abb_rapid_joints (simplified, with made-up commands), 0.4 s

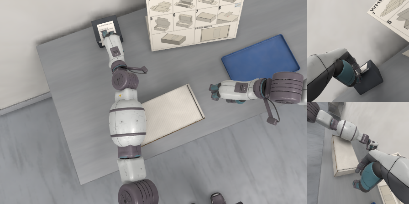R joints 104 55 -73 114 79 -61 8, 694 -131 196, 1 -1 -100, 63 78 0, 27, tips 22 34 153, 30 82 154, 6 82 154. L joints 85 15 -42 48 -14 -25 50, 1142 189 85, 66 10 -75, -75 7 -66, 6, tips 21 -45 153, 30 -72 155, 6 -70 155. Torso joints 421. Base. Camera 635 189 1079, 17 -7 -98, -39 -92 0
T_ROB_R: MoveAbsJ [104.2,54.9,-72.7,114.3,79.3,-61.4,7.7], v10, fine, tool0;
T_ROB_R: g_MoveTo 26.8;
T_ROB_R: Set_thumb [21.6,34.4,152.8];
T_ROB_R: Set_index [29.6,81.5,154.2];
T_ROB_R: Set_middle [5.6,81.8,154.2];
T_ROB_L: MoveAbsJ [85.2,14.9,-42.2,48.3,-14.1,-24.9,50.5], v10, fine, tool0;
T_ROB_L: g_MoveTo 6.4;
T_ROB_L: Set_thumb [21.4,-44.5,153.1];
T_ROB_L: Set_index [29.7,-72.5,154.7];
T_ROB_L: Set_middle [5.8,-70.0,154.7];
Set_torso [421.2];
Set_base [0.0,0.0,0.0];

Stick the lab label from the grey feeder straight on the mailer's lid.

T_ROB_R: g_MoveTo 26.9;
T_ROB_R: Set_thumb [21.6,34.4,152.9];
T_ROB_R: Set_index [29.5,82.0,154.4];
T_ROB_R: Set_middle [5.6,82.1,154.4];
T_ROB_L: MoveAbsJ [85.2,14.9,-42.2,48.2,-14.0,-24.8,50.5], v10, fine, tool0;
T_ROB_L: g_MoveTo 0.0;
T_ROB_L: Set_thumb [22.4,-51.3,151.1];
T_ROB_L: Set_index [30.0,-67.0,152.7];
T_ROB_L: Set_middle [5.8,-66.9,153.0];
Set_base [-0.1,0.1,0.0];
